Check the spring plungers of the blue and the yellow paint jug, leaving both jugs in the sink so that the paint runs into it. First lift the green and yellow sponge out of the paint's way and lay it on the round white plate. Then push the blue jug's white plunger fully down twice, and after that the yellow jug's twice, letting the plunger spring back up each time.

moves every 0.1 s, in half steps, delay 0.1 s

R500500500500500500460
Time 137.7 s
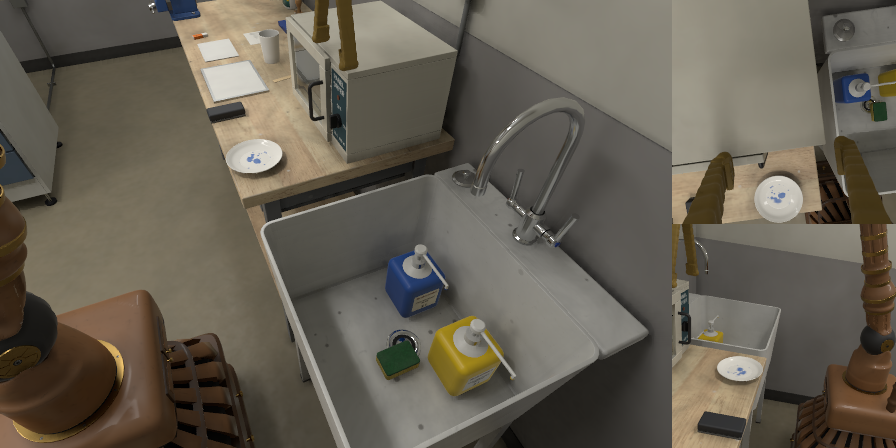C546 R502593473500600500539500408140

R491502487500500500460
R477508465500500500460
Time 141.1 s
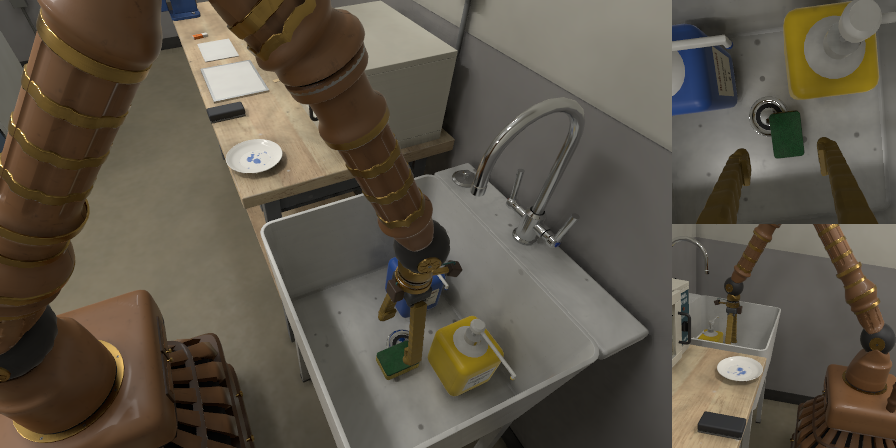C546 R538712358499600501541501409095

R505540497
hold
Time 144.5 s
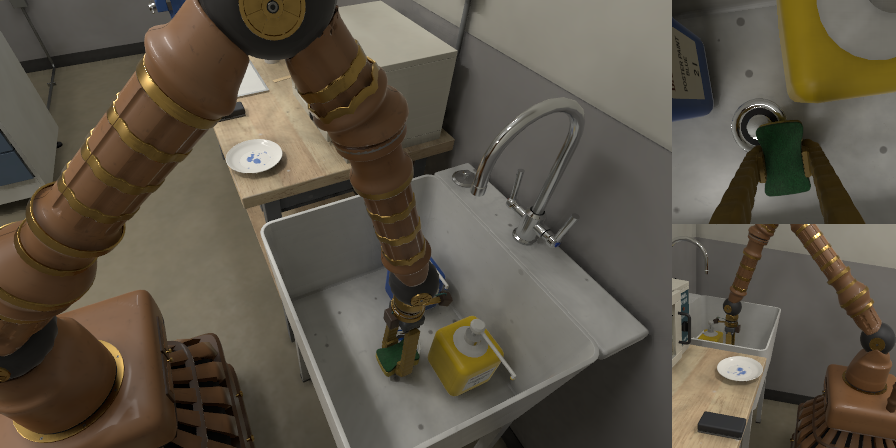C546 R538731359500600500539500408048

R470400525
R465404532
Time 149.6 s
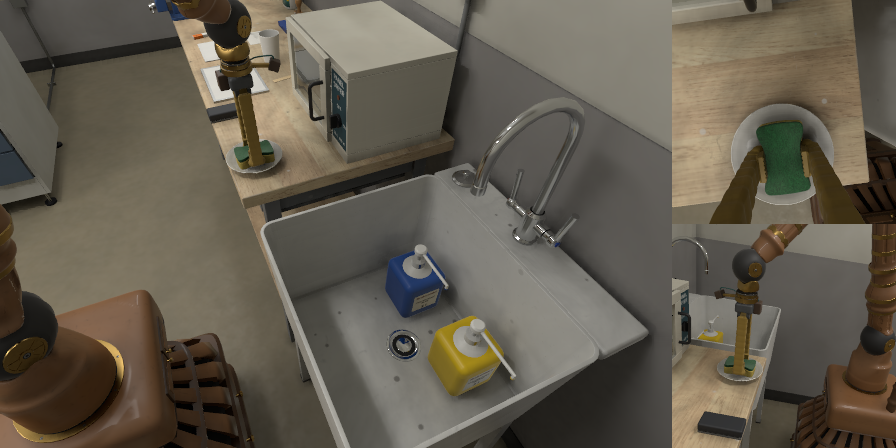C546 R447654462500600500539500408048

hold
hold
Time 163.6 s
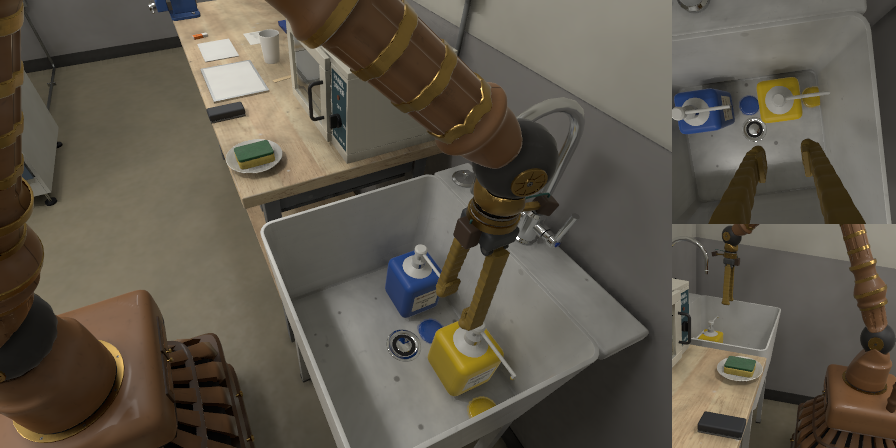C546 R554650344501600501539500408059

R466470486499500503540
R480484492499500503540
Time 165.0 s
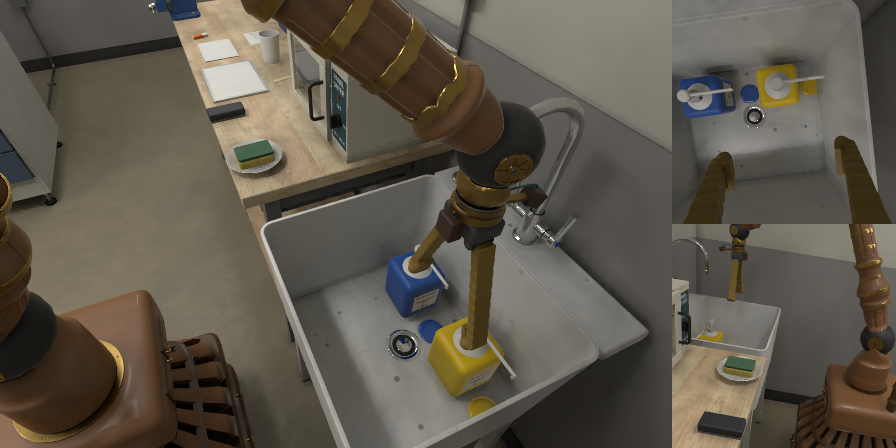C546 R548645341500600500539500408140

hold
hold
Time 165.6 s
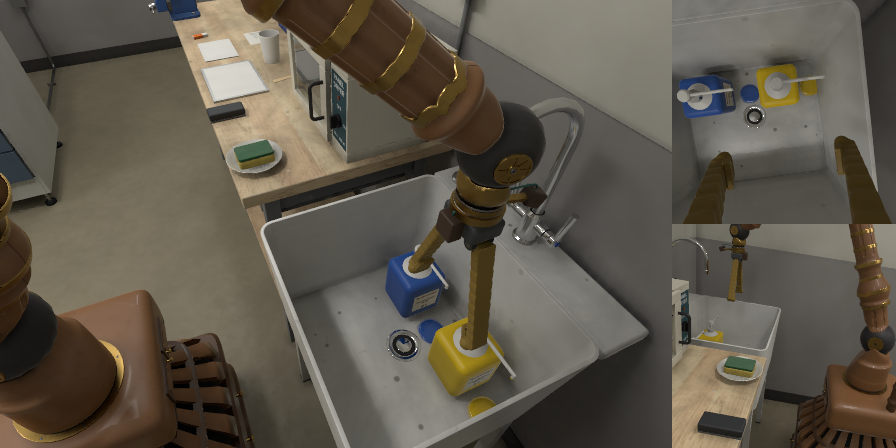C546 R548645341500600500539500408140

hold
hold
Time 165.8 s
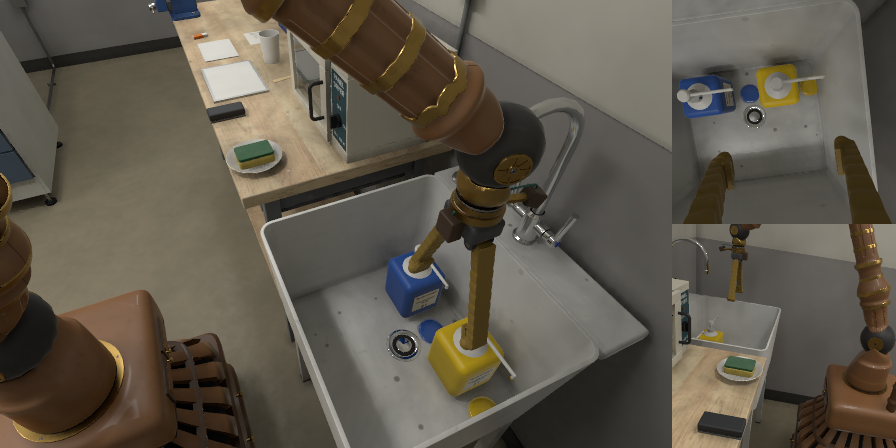C546 R548645341500600500539500408140

done
